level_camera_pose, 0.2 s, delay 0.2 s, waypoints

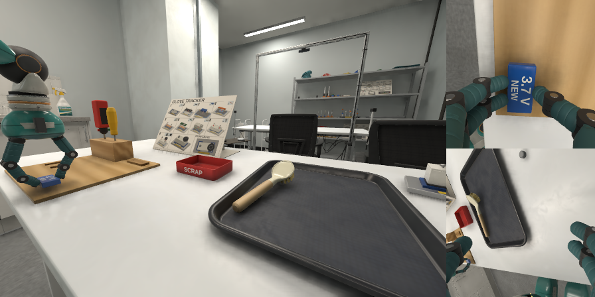R 407 -33 47, -37 77 53, 44 64 -63, 109, tips 0 -64 145, 12 63 146, -12 62 147. L -407 137 356, 0 100 0, 52 0 86, 26, tips 0 22 145, 12 -21 146, -12 -21 146. Base. Head 34 12. Camera 927, 0 20 98, 100 0 0
R602492262463577553544564437109t500500500i500500500m500500500 L398534339500600500552500586026t500500500i500500500m500500500 B500500500 E500500

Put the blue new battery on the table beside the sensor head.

R602492262463577553544564437110m500499500 L396522342500600500552500586011t500493498i500506499m500506498
